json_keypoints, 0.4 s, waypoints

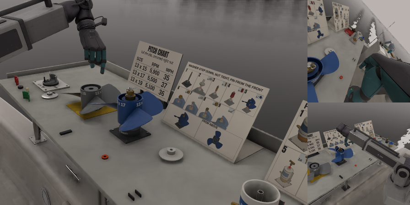R 610 -146 1135, -4 2 -100, -41 -91 0, 43, tips 15 5 121, 15 90 121, 6 36 87, -8 31 78, -18 32 70. Base. Camera -207 -883 1470, 79 48 -39, 53 -85 4
{"arm": {"points": [614.9, -148.9, 1254.9, 622.5, -118.0, 1135.1, 596.6, -174.9, 1135.1], "thumb": [15.3, 5.5, 121.2], "index": [15.0, 90.0, 120.8], "middle": [6.1, 36.1, 86.6], "ring": [-8.3, 31.3, 78.2], "little": [-17.9, 32.2, 70.3]}, "base": [0.0, 0.0, 0.000]}

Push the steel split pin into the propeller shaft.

{"done": true}
